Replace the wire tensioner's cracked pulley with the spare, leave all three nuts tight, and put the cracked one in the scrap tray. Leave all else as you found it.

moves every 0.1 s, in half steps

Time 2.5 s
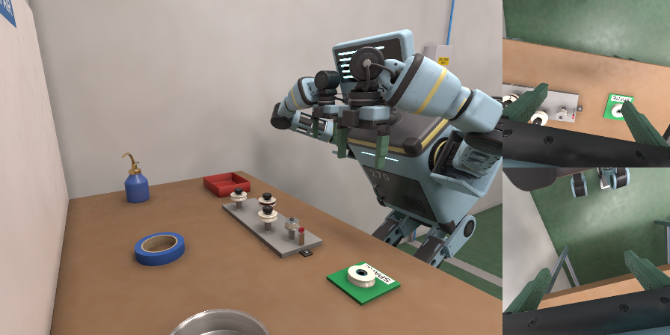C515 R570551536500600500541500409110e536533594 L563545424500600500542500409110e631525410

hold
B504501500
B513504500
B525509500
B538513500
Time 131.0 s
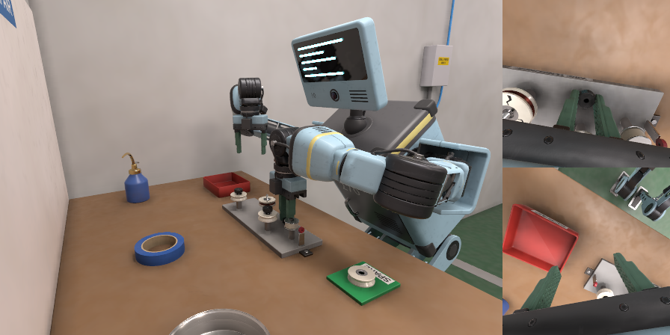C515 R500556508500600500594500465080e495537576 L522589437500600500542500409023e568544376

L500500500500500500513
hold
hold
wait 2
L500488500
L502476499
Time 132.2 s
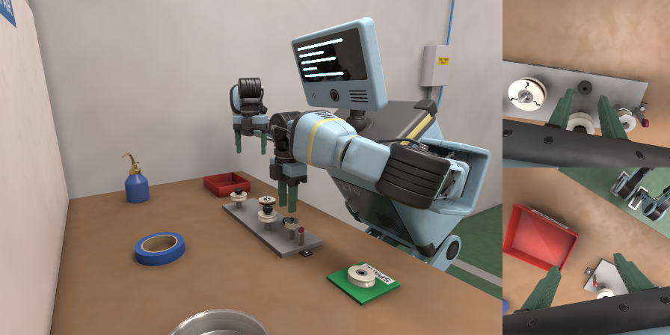C515 R499556508500600500594500465080e495537576 L523578437500600501541501409036e569539377

R501500497500500500503 L512454475500506500500
R503500486500504500500e502486496 L516468470500508500500
R505500475500506500495e505474489 L518482469500508500504
R506498467500508500500 L519492463500508500500
R506500462500512500495 L521498457500508500505e535502474
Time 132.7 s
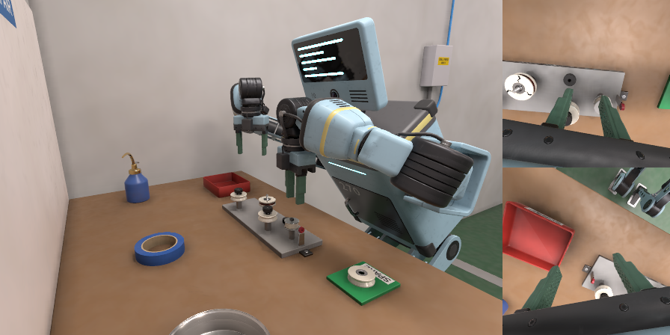C515 R500556503500600500592500461078e495533573 L527570429500600501534501406040e575537372

R506500459500514500500 L524498450500508500500e549486472
R510502457500512500500 L527498448500508500503e553488471
R510504454500514500500 L531496445500510500500
R510506450498514501500 L531498443499510498503
R509506448498514501503 L530498441499508498500
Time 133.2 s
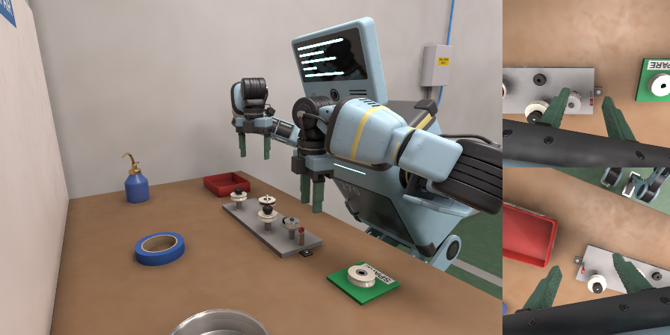C515 R502556492500600500587500450077e494530562 L534570416500600501527501404050e589537364

R507508449500516500497 L530498441500508500504e554510476
R509508448500518500500e501488456 L530500441500510500500
R510508447500516500500 L530502444500510500503
R511510449498516501500 L525506444500510500500
R508514451500516500500 L524512446499512498503
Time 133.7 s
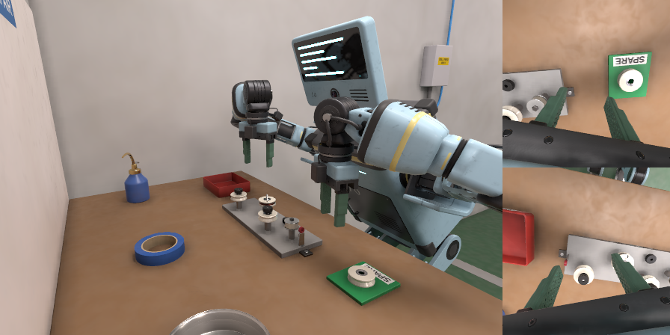C515 R505559477500600500577500436074e494528549 L543570398500600501517501401057e604541358

R508512454500516500500 L522512447497512499500
R509514456498516501497 L521512449498510501504
R510514457497516499507 L519514453500508500500
R511516459499514498500e508496466 L516516460500506500503
R509520463500514500500 L514520467
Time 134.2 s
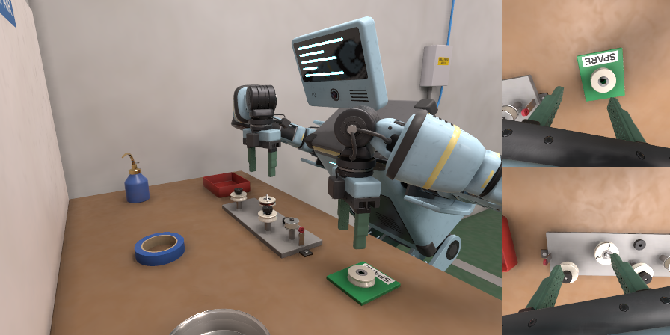C515 R507562465500600500568500426071e495528538 L548574385500600501509501400067e614546355

R508520466500514500500 L513520472
R508522468500512500500 L510524479
R505526472500510500497 L509528482
R504524478498508501500 L507528486
R506518484498506501500 L505524489500500500504e516504499
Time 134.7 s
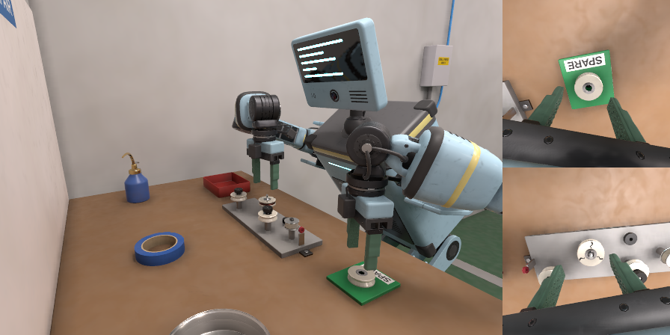C515 R509569456500600500558500419068e496529531 L551581378500600500508500400067e620550354

R503510491500504500500 L503514493
L501504497500500500497
hold
hold
hold
hold
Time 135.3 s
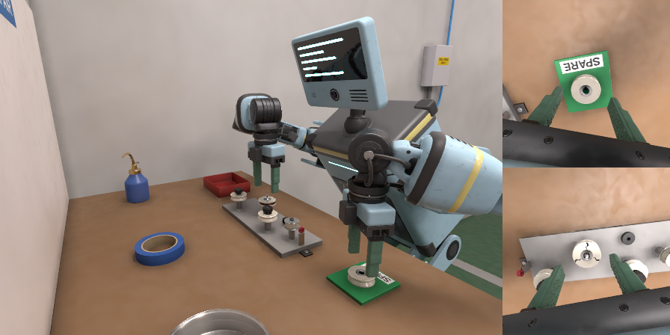C515 R510571455500600500557500418068e497530530 L551583378500600500508500400068e621550354

R501504502500500500503 L500502500
R503508501 L500506500500500500503
R502512499500500500497 L500510500
R502516499 L500510500500500500495
R502518499 L501512502
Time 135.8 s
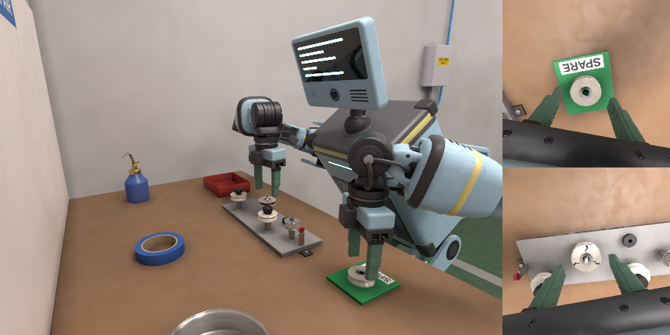C515 R510573455500600500557500418066e496531530 L551585378500600500508500400067e621551354

R502518499 L501514502
R502520499 L500514500
R500520500 L500514500
R500520500 L500514500
R503518501500500500497 L500514500500500500497
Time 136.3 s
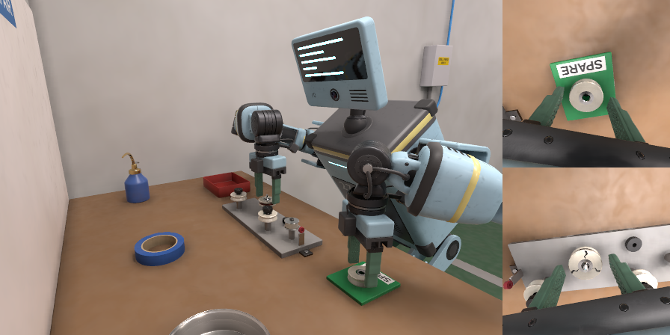C515 R511579454500600500557500418066e495534530 L551589378500600500508500400065e622552353

R503516501500500500507 L500512500
R501516502 L500512500
R500514500 L500510500
R500510500 L500506500
R500506500
